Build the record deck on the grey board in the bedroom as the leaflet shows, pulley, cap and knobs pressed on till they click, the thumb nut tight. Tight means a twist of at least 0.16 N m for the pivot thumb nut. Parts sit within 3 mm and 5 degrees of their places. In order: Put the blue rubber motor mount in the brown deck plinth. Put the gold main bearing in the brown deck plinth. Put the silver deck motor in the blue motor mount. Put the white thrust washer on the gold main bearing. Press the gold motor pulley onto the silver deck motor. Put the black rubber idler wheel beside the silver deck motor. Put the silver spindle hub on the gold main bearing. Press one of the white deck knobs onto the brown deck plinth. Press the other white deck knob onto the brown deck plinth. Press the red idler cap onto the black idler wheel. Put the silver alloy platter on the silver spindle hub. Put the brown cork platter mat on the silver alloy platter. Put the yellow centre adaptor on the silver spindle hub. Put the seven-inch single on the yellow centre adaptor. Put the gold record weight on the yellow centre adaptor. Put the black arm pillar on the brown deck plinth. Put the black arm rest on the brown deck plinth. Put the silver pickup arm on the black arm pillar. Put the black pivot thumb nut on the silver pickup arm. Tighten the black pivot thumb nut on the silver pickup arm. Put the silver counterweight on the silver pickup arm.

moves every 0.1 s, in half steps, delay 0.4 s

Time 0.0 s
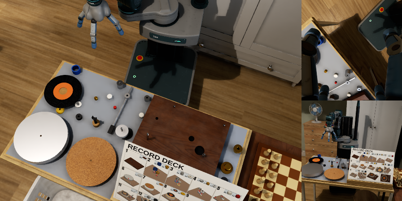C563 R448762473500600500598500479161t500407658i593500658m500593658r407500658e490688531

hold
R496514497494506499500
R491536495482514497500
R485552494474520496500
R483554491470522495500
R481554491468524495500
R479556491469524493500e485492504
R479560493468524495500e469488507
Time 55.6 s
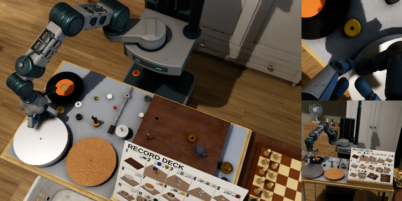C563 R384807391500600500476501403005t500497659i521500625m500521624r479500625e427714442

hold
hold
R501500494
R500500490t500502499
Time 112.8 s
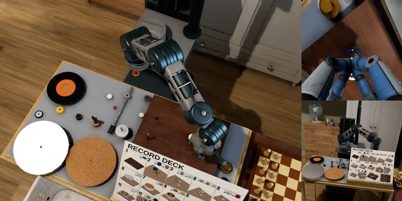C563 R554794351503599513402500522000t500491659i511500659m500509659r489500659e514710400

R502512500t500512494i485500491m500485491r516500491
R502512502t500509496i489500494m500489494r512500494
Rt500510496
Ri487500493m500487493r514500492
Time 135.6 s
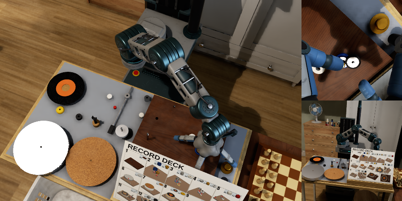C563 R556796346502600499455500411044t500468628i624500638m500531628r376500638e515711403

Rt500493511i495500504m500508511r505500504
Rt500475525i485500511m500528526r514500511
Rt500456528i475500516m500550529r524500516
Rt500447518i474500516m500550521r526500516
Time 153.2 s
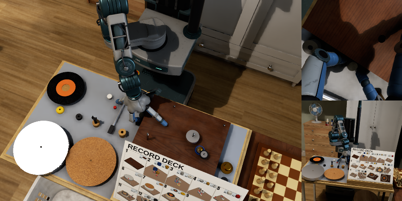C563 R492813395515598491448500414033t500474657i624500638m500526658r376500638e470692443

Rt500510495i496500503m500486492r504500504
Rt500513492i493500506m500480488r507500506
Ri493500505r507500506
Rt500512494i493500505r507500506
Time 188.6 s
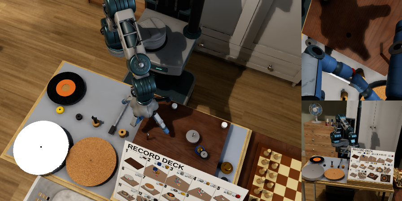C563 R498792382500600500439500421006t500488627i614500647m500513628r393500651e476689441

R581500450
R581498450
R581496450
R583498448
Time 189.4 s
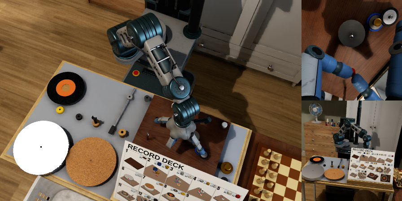C563 R531792361500600501439500421006t500488627i614500647m500513628r393500651e497699418

R554528468e541538470
R536534479e528534478
R521532485
R509524491
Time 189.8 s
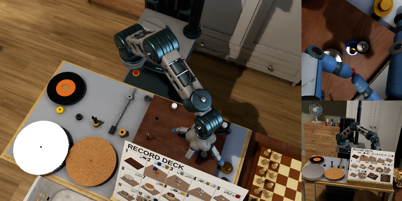C563 R550793349500600501439500420005t500488627i614500647m500513628r393500651e510706407

R504514499
R500506500
R500502500498500500500
Rm500497497
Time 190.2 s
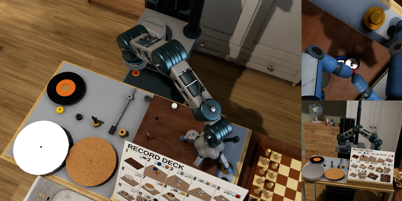C563 R557799345500600500439500421005t500488627i614500647m500513628r393500651e518713401

hold
hold
R500500502
R502502502
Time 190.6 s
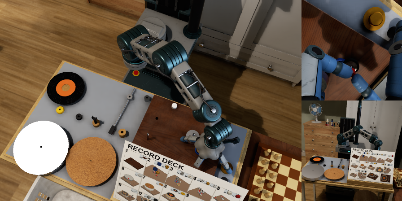C563 R557801345500600499439500421005t500488627i614500647m500513628r393500651e518714401

R500506502
R500510500
R498512500
R500510500
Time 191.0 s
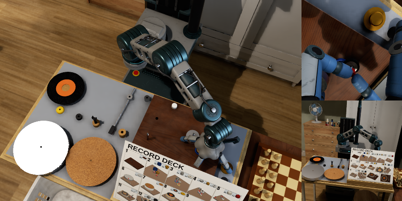C563 R557801345500600499439499421005t500488627i614500647m500513627r393500651e518713401

R500506500
hold
hold
Rt500501499m500498498
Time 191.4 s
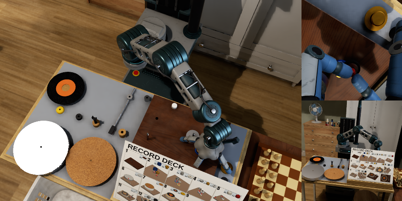C563 R557803345500600499439499420005t500488627i614500647m500513627r393500651e518714401

Rt500501500m500499500r501500500
Rt500499500m500501500r501500500
Rt500496500m500504500r500500501
Rt500494500m500506500r501500501
Rt500494500i505500496r492500495
Ri507500495
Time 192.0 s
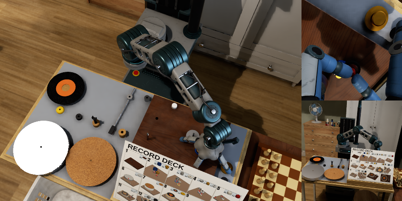C563 R557804345500600500440499420006t500488627i614500647m500513628r392500650e518714401

Rr491500493
Ri506500495r491500493
R498488500i505500496
R496480501t500505501m500495500r493500494
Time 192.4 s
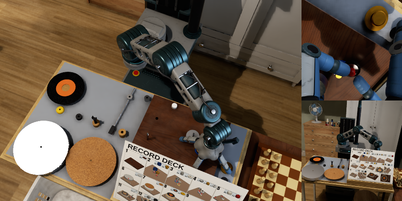C563 R557804345500600499440499420015t500483627i615500646m500517628r390500650e518714401

R498482502r496500496
Rt500505500m500495500
R500500500t500505500m500495500
Rt500505500m500495500
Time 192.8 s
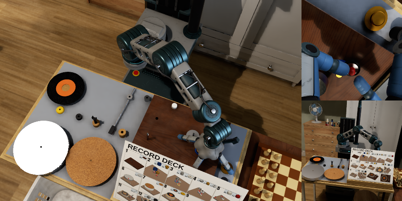C563 R557802345500600499439499420018t500481627i622500640m500519628r379500641e518714401

Rt500505500m500495500
Rt500505500m500495500
Rt500501499m500499499
Rt500502498i499500501m500497497r502500502
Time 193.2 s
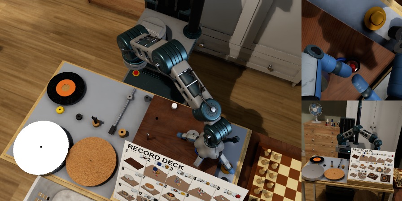C563 R557801345500600499439499420006t500488628i624500639m500513628r376500638e518713402

Rt500503497i496500503m500495495r505500504
Rt500505496i493500506m500493494r507500506
Rt500504497r507500505
Ri493500505r507500505
Ri493500505m500494496r507500505
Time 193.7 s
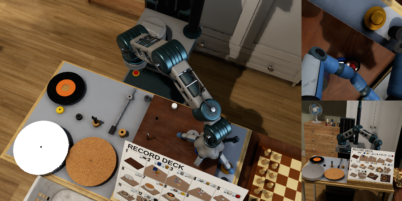C563 R557801345500600499439499421000t500492627i624500639m500509627r376500638e518713402

R500504500i493500505r507500505
R500510498i493500505r507500504
R500512500i493500505r507500504
R500512500i493500504r506500504
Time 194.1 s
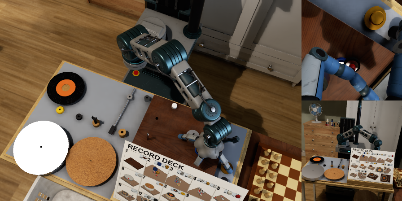C563 R557801345500600499439499420000t500493626i617500644m500507626r384500644e518713402

R500512500i493500504
R500514500r504500503
Ri495500502r506500503
Ri496500502r507500504
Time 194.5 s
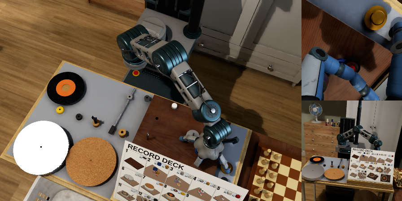C563 R557803345500600499439499421000t500493627i609500650m500507627r392500649e518714401

R500510500i496500502
Ri497500501
Rr505500503
hold
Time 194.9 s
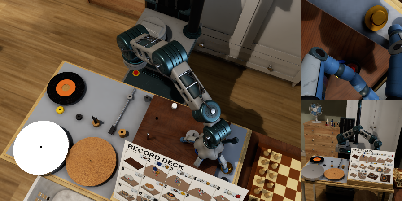C563 R557803345500600499440499420000t500493625i602500654m500507625r395500652e518714401

R500494500r504500502
R500472500
R502454500
R500446502t500504497
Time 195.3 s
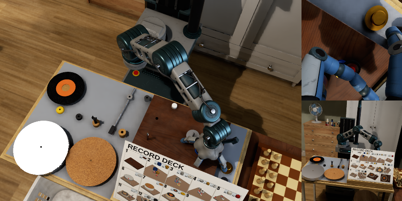C563 R557803345500600499440499420000t500493625i597500656m500507625r399500654e518714401

R500462502
hold
R500496500
hold
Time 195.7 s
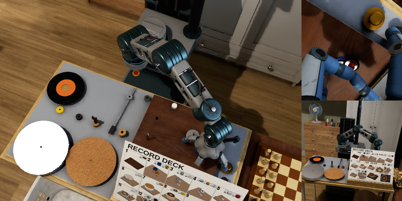C563 R557800345500600499440499420000t500493627i597500656m500507627r402500656e518712402

R500500500
Rt500500504m500498502
Rt500480523i499500501m500519523r502500501
Rt500449534i497500501m500553534r503500501
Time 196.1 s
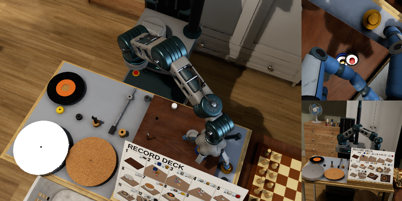C563 R557793345500600499439499420000t500493627i597500656m500507627r402500656e517710403

Rt500421526i497500502m500580527r504500502
Rt500434510i497500501m500572511r503500501
Rt500460497
Rt500485495
hold
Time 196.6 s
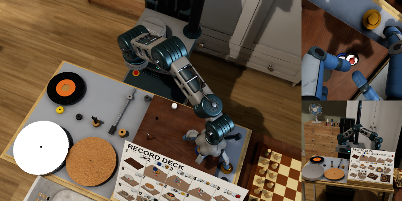C563 R557793345500600499439499420027t500475649i596500656m500521646r404500656e517710403

hold
R500484500t500499500
R500464500
R500450500
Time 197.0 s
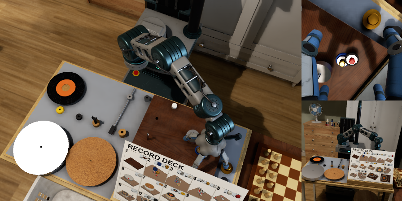C563 R557793345500600499439499420161t500409658i593500657m500591658r407500657e517710403

R500446500
R500460500
hold
R500498500
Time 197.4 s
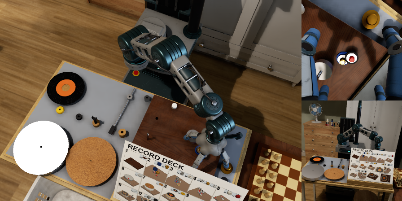C563 R557791345500600499439499420161t500406657i593500657m500593658r407500657e517709403

hold
hold
B500500504
B499500512
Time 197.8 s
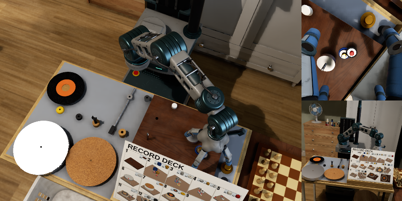C563 R557782345500600499439499420161t500406657i593500657m500593658r407500657e517706404

B497500524
B496500536
R504500503 B495500548
B495500556
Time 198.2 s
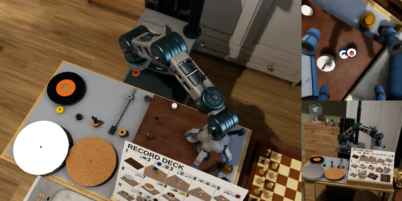C563 R557782345500600499439499420161t500406657i593500657m500593658r407500657e517707404

B494500563
B493500569
B492499575
R502498502 B491499579
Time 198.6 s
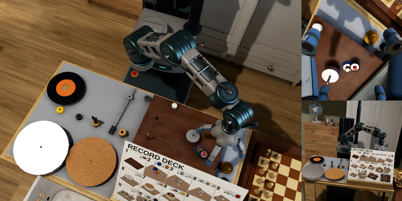C563 R573782352500600499448500415161t500406657i593500657m500593658r407500657e527707407

B491499581
B492499581
B492499579
B492499575
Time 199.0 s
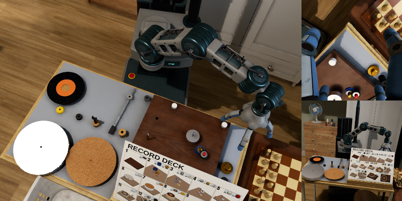C563 R602782370500600499466500406161t500406657i593500657m500593658r407500657e545707415

B492500570
B493500564
R498500498 B494500555
B495500546
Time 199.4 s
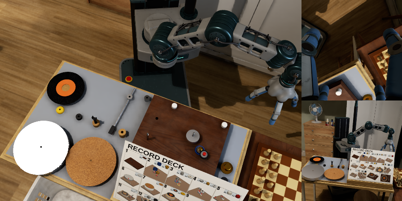C563 R630782399500600499489499401161t500406657i593500657m500593658r407500657e565707429

B496500535
R498500498 B497500524
B498500512
R499500496 B496500504
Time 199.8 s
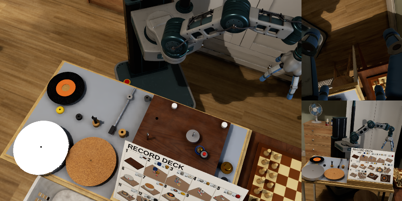C563 R648782427500600499508499400161t500406657i593500657m500593658r407500657e578707444

B487500501
B474500503
B460500508
B450499512
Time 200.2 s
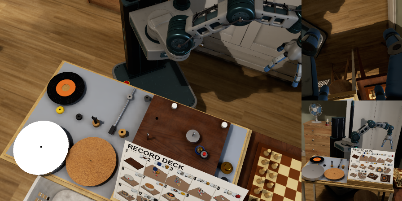C563 R653782439500600499516499401161t500406657i593500657m500593658r407500657e582706450

B444499513
B440499512
B440499511
B444499510
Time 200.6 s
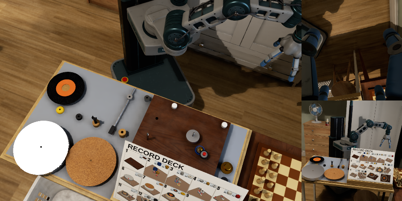C563 R649782449500600500516500401161t500406657i593500657m500593658r407500657e579707460

B452499508
B462499506
B475499504
B489499500
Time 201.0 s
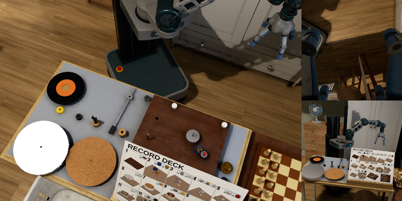C563 R642782478500600499520499402161t500406657i593500657m500593658r407500657e571707486

hold
hold
hold
hold
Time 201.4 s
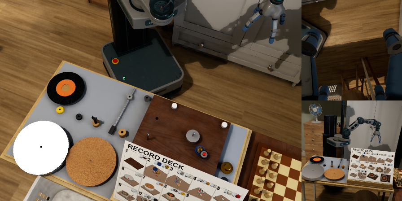C563 R636782496501600499522499403161t500406657i593500657m500593658r407500657e565706504

hold
Rt500505500i495500500m500495500r505500500 B500500500
Rt500512500i487500500m500488500r512500500
Rt500512500r512500500
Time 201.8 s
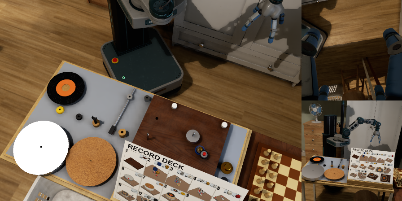C563 R636782497500600499522499402161t500406657i593500657m500593658r407500657e565707504

Rt500511500i488500500m500489500r511500500
Rt500511500i488500500m500489500r511500500
Rt500511500i488500500m500489500r511500500
Rt500511500i488500500m500489500r511500500
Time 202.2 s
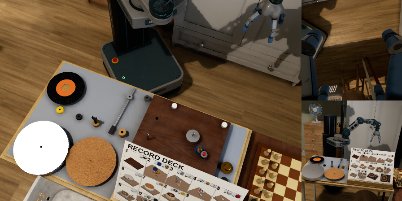C563 R636782497500600500522499402158t500412658i589500658m500588658r411500658e564707504

Rt500511500i488500500m500489500r511500500
Rt500511500i488500500m500489500r511500500
Rt500511500i488500500m500489500r511500500
Rt500510500i490500500m500489500r511500500
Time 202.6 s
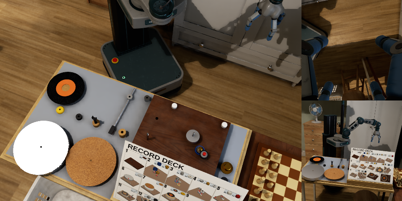C563 R636782497500600500522499402129t500426658i574500658m500575658r425500658e565707504

Rt500505500i495500500m500496500r504500500
Rt500504500i496500500m500496500r505500500
Ri496500499m500497499r503500499
Rt500509498i486500498m500486498r514500498
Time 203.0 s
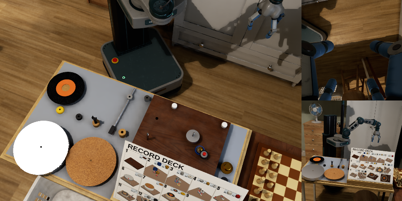C563 R636782497500600500522499402104t500440658i560500658m500562658r437500658e565707504

Rt500503499i495500499m500495499r504500499
R498498500t500499500i502500500m500500501r500500501
R483488491498502500500i507500501m500505501r496500501
R463476480496504497500
R436478468495506495500
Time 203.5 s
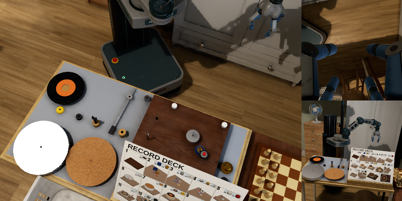C563 R636782497500600500522499402090t500446658i553500657m500555658r445500657e565707504

R413490460493508495500r499500500
R401496458493510495500
R395498457492510497500
R395500457490510496500
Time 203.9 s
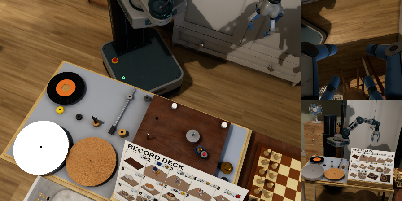C563 R632780495501600498521498402087t500447657i553500657m500553658r447500658e560704503

R397502458491510495500
R396500455491510495500
R394496453492510497500
R394498455492510497500
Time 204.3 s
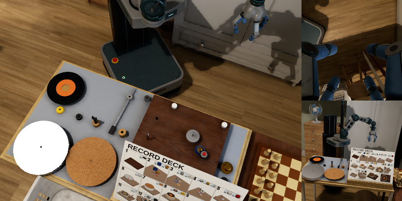C563 R613778486505600493514492401088t500447657i553500657m500553658r447500658e540695501

R395500457492510497500
R398500456490510496500
R400500454491510495500
R400502456493508495500
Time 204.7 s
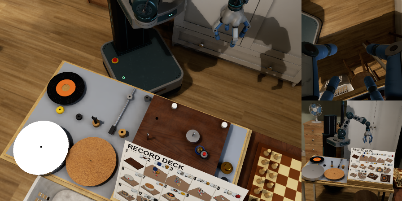C563 R590778476509599485506485401088t500447657i553500657m500554658r447500658e519688500

R397502458493510495500
R397504458490510496500
R396504455490510496500
R394502453493510495500
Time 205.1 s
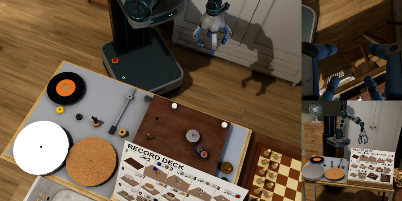C563 R569778467512597478499478402088t500447657i553500657m500554658r447500658e499685501

R394500453493510495500
R398498456491510495500
R400498456491510495500
R398496456491510495500
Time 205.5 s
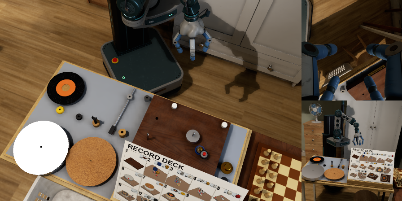C563 R547779457513595471491472404088t500447657i553500657m500554658r447500658e481684505

R396494455490510496500e462498535
R396496455492510497500
R397498458493510495500
R402498452491510493500
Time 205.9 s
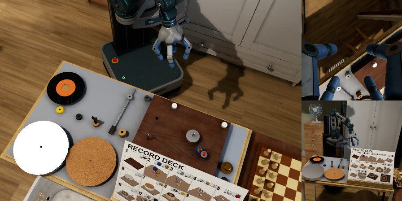C563 R527779449515593465484468407088t500447657i553500657m500554658r447500658e468685514

R398502452491510495500
R396502453491510495500
R398502452491510495500
R398500452491510495500
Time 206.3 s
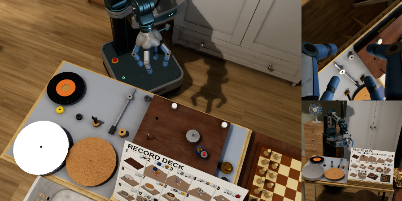C563 R502778438516589458475462411088t500447657i553500657m500554658r447500658e462685520

R396502453491510495500
R396500453491510495500
R398498452489510494500
R398498454491510495500
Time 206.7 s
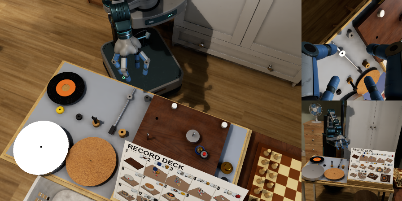C563 R484778429517586452468459415088t500447657i553500657m500554658r447500658e460685520

R398498454491510495500
R396500455491510495500
R398502456489510494500
R402504456489510494500
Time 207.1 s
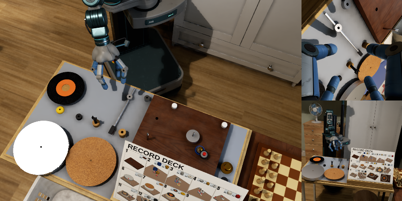C563 R459778417516582445460454421088t500447657i553500657m500554658r447500658e454686513

R405504457491512495500e446532469
R406502455491510495500
R404500453491510495500
R400502450491510495500
